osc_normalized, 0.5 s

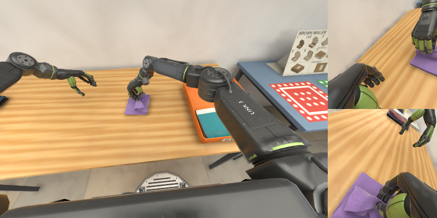R 552 109 59, -8 -3 -100, 10 99 -4, 2, tips 17 41 122, 21 58 125, 4 59 125, -12 54 121, -27 55 109. L 572 355 133, -8 -23 -97, -85 52 -5, 62, tips 15 -9 125, 21 -85 126, 4 -85 125, -13 -86 122, -27 -84 110. Base. Head -5 52. Camera 99 -3 524, 61 -6 -79, -9 -100 0

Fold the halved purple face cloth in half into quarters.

[0.005, 0.036, -0.104, 0.102, -0.004, 0.001, 1.00, 0.000, 0.000, 0.000, 0.000, 0.000, 0.000, 0.000, 0.000, 0.000, 0.000, 0.000, 0.000, 0.000, 0.000, 0.000, 0.000, 0.000, 0.000, 0.000, 0.000, 0.000, -0.29, 0.000, 0.000, 0.000, 0.000, 0.000, 0.000, 0.000, 0.000, 0.000, 0.000, 0.000, 0.000, 0.000, 0.000, 0.000, 0.000, 0.000, 0.000, 0.000, 0.000]
